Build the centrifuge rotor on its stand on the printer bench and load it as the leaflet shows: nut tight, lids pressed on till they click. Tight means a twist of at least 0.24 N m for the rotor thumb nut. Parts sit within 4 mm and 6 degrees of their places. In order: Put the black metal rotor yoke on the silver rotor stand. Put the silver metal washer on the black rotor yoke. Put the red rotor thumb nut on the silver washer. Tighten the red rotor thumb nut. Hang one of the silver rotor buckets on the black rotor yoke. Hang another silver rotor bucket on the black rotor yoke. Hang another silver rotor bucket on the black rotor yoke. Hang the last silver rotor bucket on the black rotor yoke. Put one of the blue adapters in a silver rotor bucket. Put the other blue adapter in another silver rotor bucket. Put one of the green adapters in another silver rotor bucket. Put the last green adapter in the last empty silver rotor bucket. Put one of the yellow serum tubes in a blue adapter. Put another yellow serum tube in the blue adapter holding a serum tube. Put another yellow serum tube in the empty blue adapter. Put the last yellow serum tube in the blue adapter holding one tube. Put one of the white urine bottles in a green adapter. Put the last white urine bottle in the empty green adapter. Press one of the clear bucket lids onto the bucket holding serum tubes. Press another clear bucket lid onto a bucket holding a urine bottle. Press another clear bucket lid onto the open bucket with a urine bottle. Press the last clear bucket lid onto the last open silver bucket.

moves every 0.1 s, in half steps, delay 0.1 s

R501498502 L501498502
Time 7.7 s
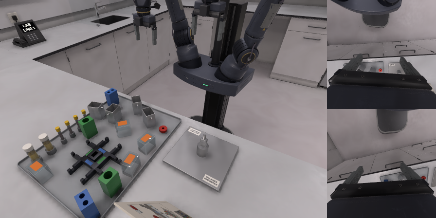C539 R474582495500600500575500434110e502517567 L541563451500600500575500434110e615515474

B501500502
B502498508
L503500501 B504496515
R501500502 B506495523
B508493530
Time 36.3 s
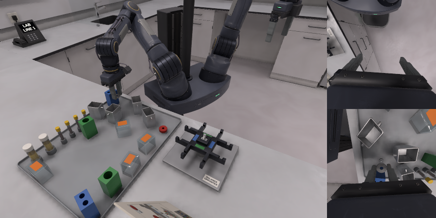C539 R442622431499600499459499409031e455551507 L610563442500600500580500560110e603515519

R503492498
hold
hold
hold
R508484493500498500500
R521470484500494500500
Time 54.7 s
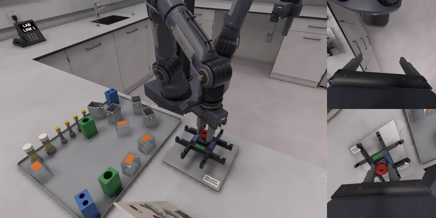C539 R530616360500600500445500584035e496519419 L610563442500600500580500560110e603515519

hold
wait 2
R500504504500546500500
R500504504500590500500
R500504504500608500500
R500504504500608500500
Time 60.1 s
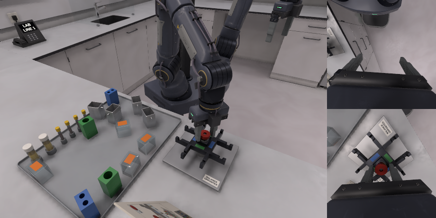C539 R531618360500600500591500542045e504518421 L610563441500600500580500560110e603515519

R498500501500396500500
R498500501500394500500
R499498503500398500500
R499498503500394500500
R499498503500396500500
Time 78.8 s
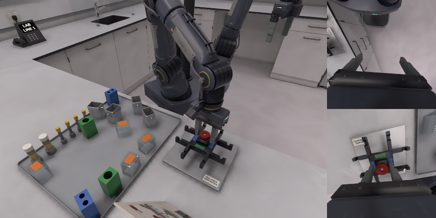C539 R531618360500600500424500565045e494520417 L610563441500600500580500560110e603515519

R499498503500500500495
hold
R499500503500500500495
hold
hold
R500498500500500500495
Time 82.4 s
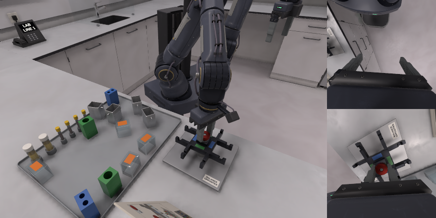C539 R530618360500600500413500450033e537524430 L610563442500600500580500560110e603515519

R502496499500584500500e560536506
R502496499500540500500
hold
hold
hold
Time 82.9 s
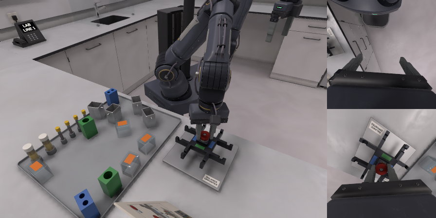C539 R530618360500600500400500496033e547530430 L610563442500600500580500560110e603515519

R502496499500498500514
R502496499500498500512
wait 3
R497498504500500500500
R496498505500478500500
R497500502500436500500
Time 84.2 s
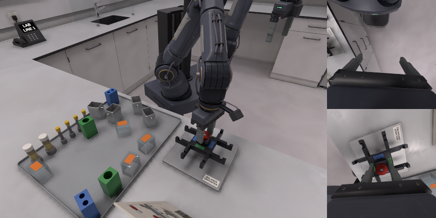C539 R530618360499600500434500425045e535523429 L610563442500600500580500560110e603515519

R499498503499396498500
R499498503500396500500
R498498501500396500500
R498498501500396500500
R498498501500398500500
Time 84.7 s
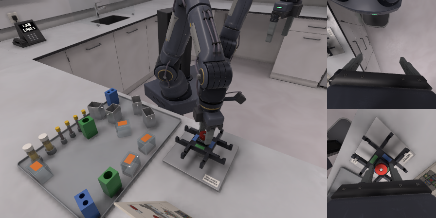C539 R530618360500600500527500404045e520518426 L610563442500600500580500560110e603515519

R499498503500398500500
R499500503500394500500
R499500503500396500500
R499498503500396500500
R501498502500396500500e479502491
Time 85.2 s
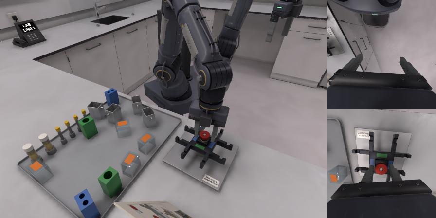C539 R530618360500600499598500478045e507518423 L610563441500600500580500560110e603515519

R499498503500398500500
R501498502500396500500
R499500503500396500500
R498500501500394500500
R498498501500398500500
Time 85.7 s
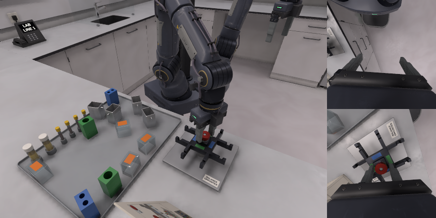C539 R531618360500600500579500561045e502518421 L610563441500600500580500560110e603515519

R499498503500396500500
R499498503500396500500
R499498503500396500500
R499498503500396500500
R499498503500394500500
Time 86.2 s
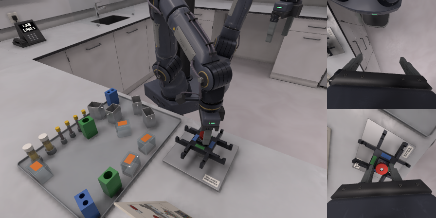C539 R531618360500600500494500600045e497519419 L610563441500600500580500560110e603515519

R500498500500398500500e495502496
R500498500500418500500
R501498502500460500500
hold
hold
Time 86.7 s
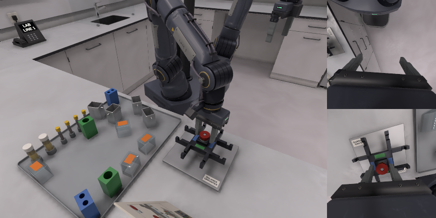C539 R531618360500600501426499567045e496520418 L610563441500600500580500560110e603515519

R499500503500502500495
hold
R499498503500500500495
hold
R498498501497500499495
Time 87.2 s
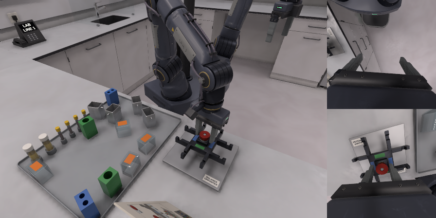C539 R531618360500600501426499568040e496520418 L610563441500600500580500560110e603515519

hold
R499500503500500500495
R501500502500500500495
hold
R501498502500500500495
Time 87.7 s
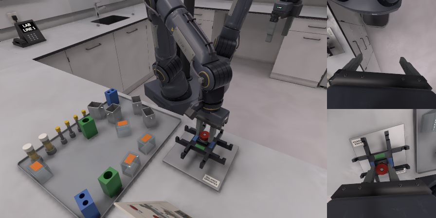C539 R531618360500600500426500568035e495519418 L610563441500600500580500560110e603515519

R503498501500500500495
hold
R501498502500500500495
hold
R501498502500500500504
hold
R503498501500524500500
R503498501500568500500
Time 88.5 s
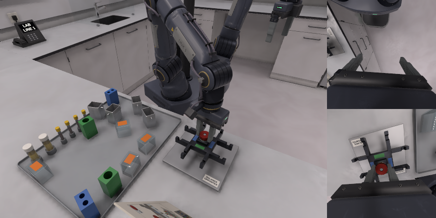C539 R530618360499600501428499569033e495519418 L610563441500600500580500560110e603515519

R503498501500598500500
R503498501500610500500
R503498501500608500500
R503498501500608500500
R503498501500610500500e521496509
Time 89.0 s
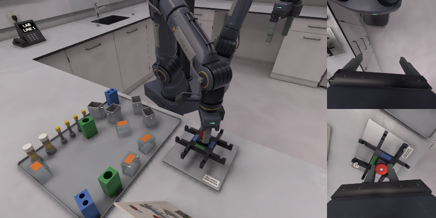C539 R530618360500600501510499599033e498519419 L610563441500600500580500560110e603515519

R503498501500610500500
R503498501498610501500
R503498501498608501500
R503498501498610501500
R503498501498610501500
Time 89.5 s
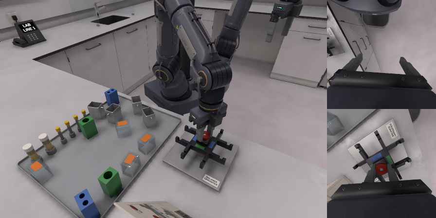C539 R530618360500600500594499533033e504518421 L610563441500600500580500560110e603515519

R502498499498608501500e532496512
R502498499498610501500
R502498499498610501500
R502496499498612501500
R500496500500608500500
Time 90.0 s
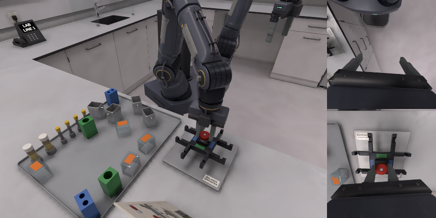C539 R530618360500600500584500445033e510518423 L610563441500600500580500560110e603515519

R500496500500608500500e549504514
R500496500498594501500
R502496499498572501500
R502496499500556500500
R500496500500550500500
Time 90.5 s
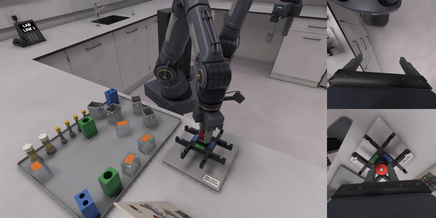C539 R530618360500600500517500401033e521519426 L610563442500600500580500560110e603515519

R500496500500538500500
R500496500500520500500
hold
hold
hold
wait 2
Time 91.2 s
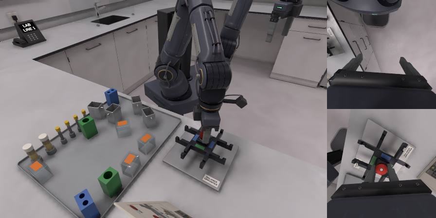C539 R530618360500600500497500400033e524519427 L610563442500600500580500560110e603515519

R500496500498504501514
R500496500498504501512
hold
hold
hold
R499500503
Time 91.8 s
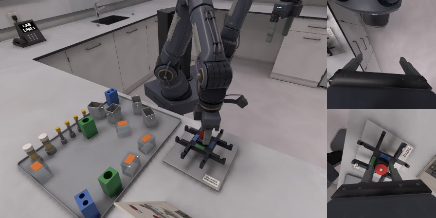C539 R530618360499600500495499400045e524519427 L610563441500600500580500560110e603515519

R499490503500498500500
R499472503
R490454506499490498513
R478440514499478498500
R457446526500472500500
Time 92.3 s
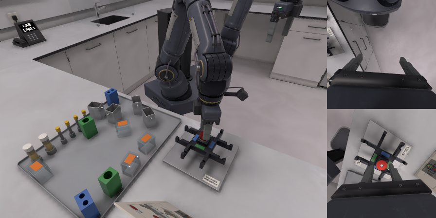C539 R529611361500600499501499400045e521518430 L610563441500600500580500560110e603515519

R434468537501468502500
R421492544501470502500
R423504543500474500500e407492531
R428508542502476499500e450496534
R425510546503474501500e508494544
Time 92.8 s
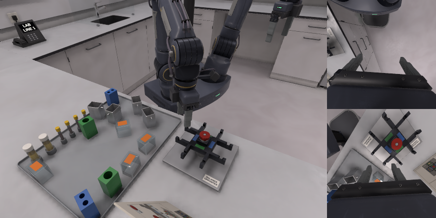C539 R511606371501600499528499404058e497513439 L610563442500600500580500560110e603515519

R418508550501472502500e530494550
R410506552498472501500e525496545
R407508554500472500500e524498535
R407510554501470502500e537500521
R407508551501470502500e544502505
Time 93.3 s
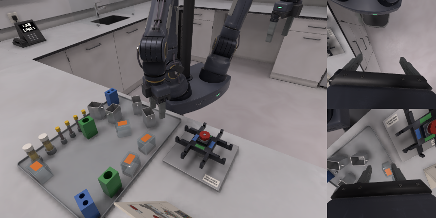C539 R488609384501600499552499415058e501512451 L610563442500600500580500560110e603515519

R406508552501470502500e541504491
R407508554501470502500e538504474
R408508553501470502500e541506450
R407508554500470500500e535510430
R408510553500470500500e509512426
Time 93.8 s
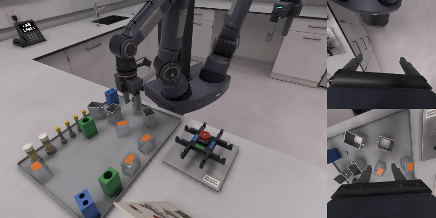C539 R460612400501600500575499434058e513514441 L610563442500600500580500560110e603515519

R411512549501470502500e480508435
R421520544501472502500e459504452
R437532535500474500500e448502467
R458532523500480500500e456504479
R476524514499488503500e472502486
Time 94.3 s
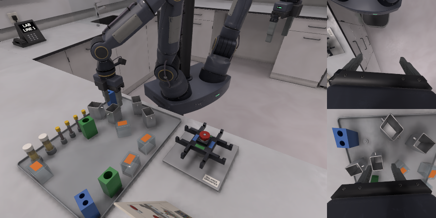C539 R442617410501600500588499453058e505515430 L610563442500600500580500560110e603515519

R489514509499494503500e486502492
hold
hold
hold
hold
hold
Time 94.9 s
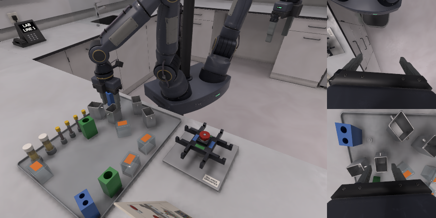C539 R440620411500600500590500456058e501515428 L610563442500600500580500560110e603515519

hold
R499516503e490502494
R499530503e479502491
R499532503e477502492
R499524503e481502495
hold
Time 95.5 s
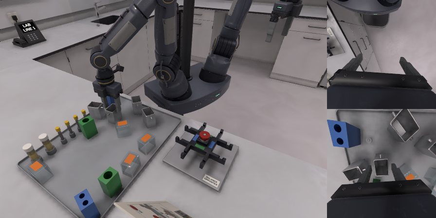C539 R440626411500600500590500456058e498516427 L610563441500600500580500560110e603515519

R501502502
hold
R501500502500500500493
hold
hold
R499498503500500500493
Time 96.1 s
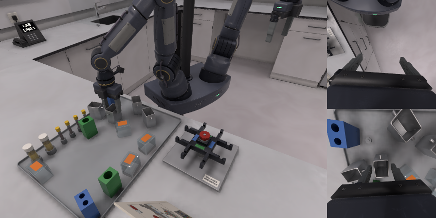C539 R440627411500600500590500456051e496516427 L610563442500600500580500560110e603515519

hold
R500498500500500500493
hold
R499500503
R499490503
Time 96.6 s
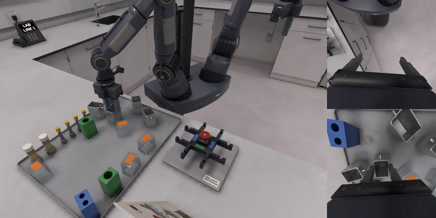C539 R440627411500600500590500456042e496516427 L610563441500600500580500560110e603515519

R499470503500500500493e533506482
R501448502e557512466
R503428501500502500500e567518460
R503426498e560516472
R507440496
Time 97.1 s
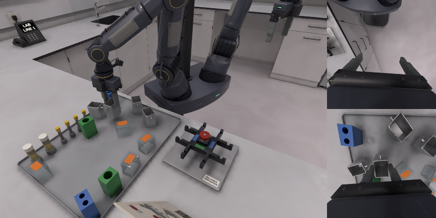C539 R440617411500600500590500456042e507518421 L610563441500600500580500560110e603515519

R506464499
R503484501502500499500
hold
hold
hold
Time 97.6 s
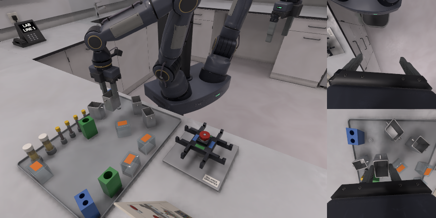C539 R441608410500600501590500456042e513520419 L610563441500600500580500560110e603515519

hold
R508480498
R518462492499502498500
R543452478502504499500
R563452465
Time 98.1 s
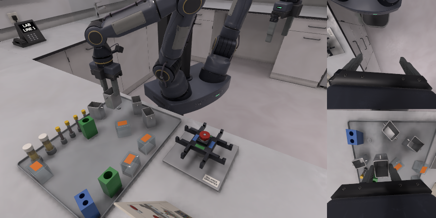C539 R444603409501600501589499455042e516521418 L610563441500600500580500560110e603515519

R580464455503502498500
R590478448503504496500
R592490447
R593494446501502497500
R593492449501502497500
